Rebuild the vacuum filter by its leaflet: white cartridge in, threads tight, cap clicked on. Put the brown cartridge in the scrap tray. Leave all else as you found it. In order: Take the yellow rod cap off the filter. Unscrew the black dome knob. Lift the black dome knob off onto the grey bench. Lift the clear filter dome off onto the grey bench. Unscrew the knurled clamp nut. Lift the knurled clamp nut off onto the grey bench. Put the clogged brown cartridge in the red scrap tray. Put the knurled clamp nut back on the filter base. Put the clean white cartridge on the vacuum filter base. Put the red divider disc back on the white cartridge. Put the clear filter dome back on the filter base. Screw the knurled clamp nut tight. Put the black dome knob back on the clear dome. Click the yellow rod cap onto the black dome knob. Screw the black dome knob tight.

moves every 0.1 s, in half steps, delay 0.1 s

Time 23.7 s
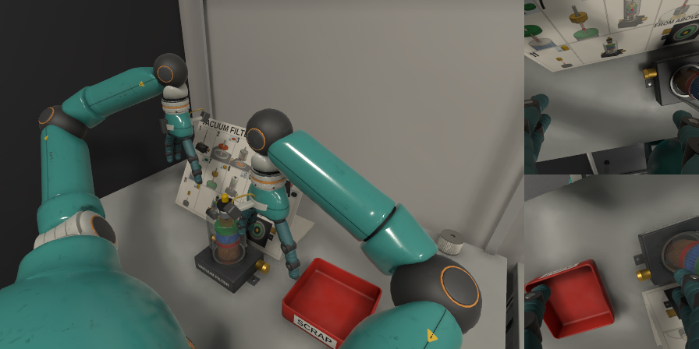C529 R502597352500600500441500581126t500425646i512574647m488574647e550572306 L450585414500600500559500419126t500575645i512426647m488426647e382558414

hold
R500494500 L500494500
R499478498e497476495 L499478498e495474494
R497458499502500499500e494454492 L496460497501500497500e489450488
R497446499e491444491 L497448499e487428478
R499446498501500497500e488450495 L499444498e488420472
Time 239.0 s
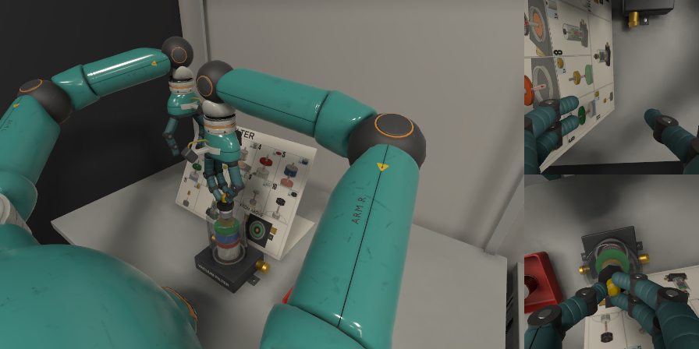C529 R480583378500600500431500573002t500488645i512508646m488506646e538537333 L450578432500600500431500427069t500544646i512458646m488458646e385541402

hold
R498500501t500510495i500491496m500492496
R500502500t500504499i500497499m500497499
R499502498t500499500i500501500m500501500
Rt500498500i500503500m500503500
Rt500497500i500504500m500504500
R499498498t500496500i500505500m500505500
R499484498t500488500i500515500m500518500
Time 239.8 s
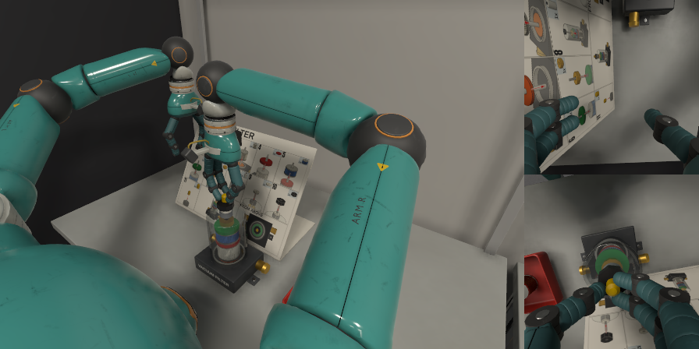C529 R480584378500600500431500573007t500485645i512510646m488507646e538537333 L450578432500600500431500427069t500544646i512458646m488458646e385541402

R502466499t500481500i500522500m500528500
R514454498t500475500i500526500m500533499
R533452493t500480500i500521500m500523500
R568462481t500488500m500512500
R600476473m500503501
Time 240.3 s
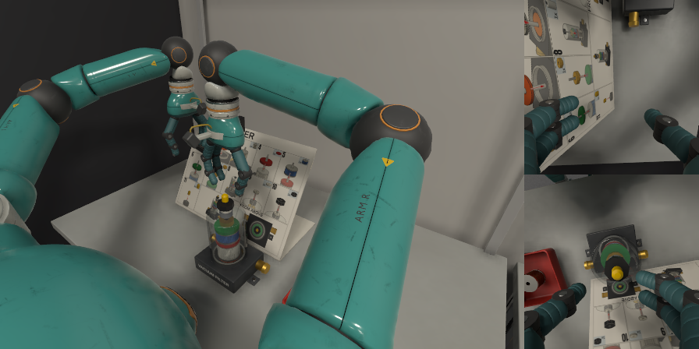C529 R483575378500600500431500573060t500461646i512536646m488540646e539533331 L450578432500600500431500427069t500544646i512458646m488458646e385541402

R620488469e577488430 Le498500501
R625496468499500498500e575486418
R623500466e569502423
R622506467e561514430
R613504470
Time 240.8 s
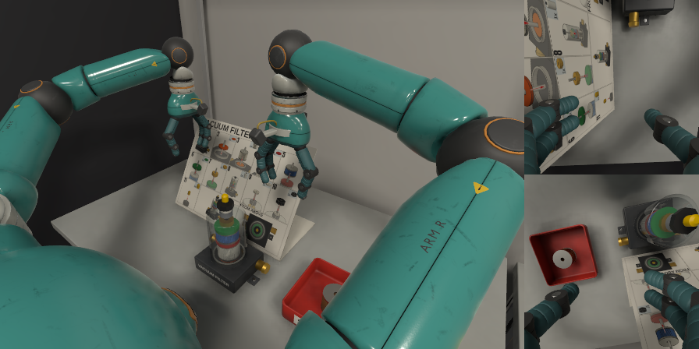C529 R511571370500600500431500573069t500456646i512542646m488543647e559533312 L450578432500600500431500427069t500544646i512458646m488458646e385542402

R600508473
R573504480
R543504489
R519502494
hold
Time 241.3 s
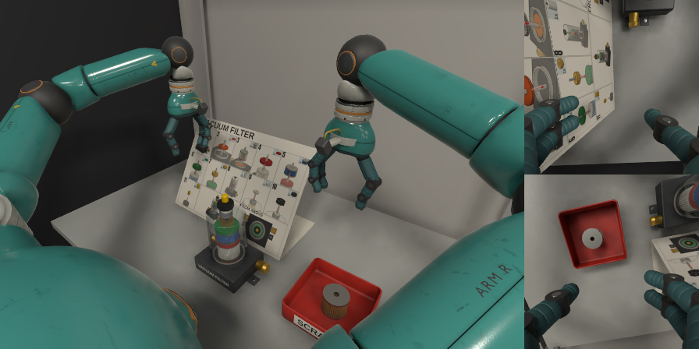C529 R537573363500600500431500573069t500456646i512542646m488543647e569536299 L450578432500600500431500427069t500544646i512458646m488458646e385541402

hold
hold
hold
hold
hold
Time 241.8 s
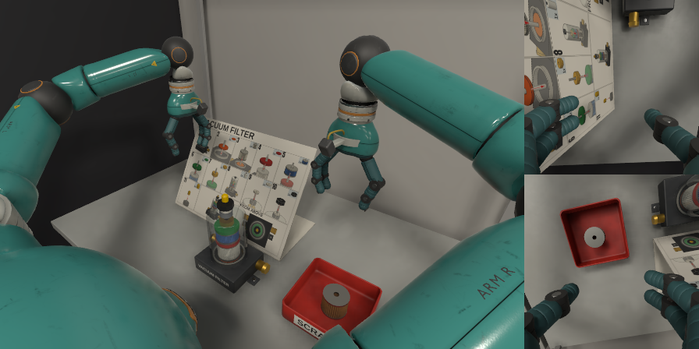C529 R538573362500600500431500573069t500456646i512542646m488543647e569536298 L450578432500600500431500427069t500544646i512458646m488458646e385541402

hold
hold
hold
hold
hold
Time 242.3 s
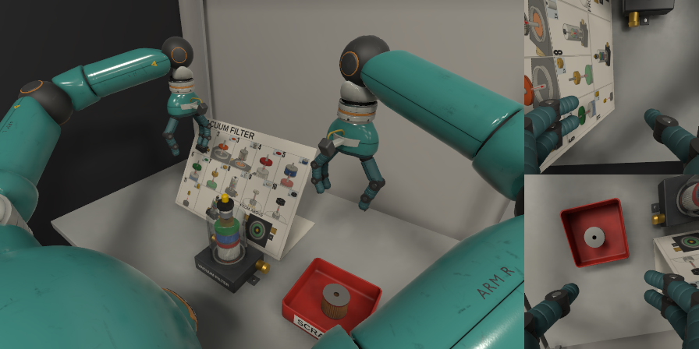C529 R538573362500600500431500573069t500456646i512542646m488543647e569536298 L450578432500600500431500427069t500544646i512458646m488458646e385541402

done
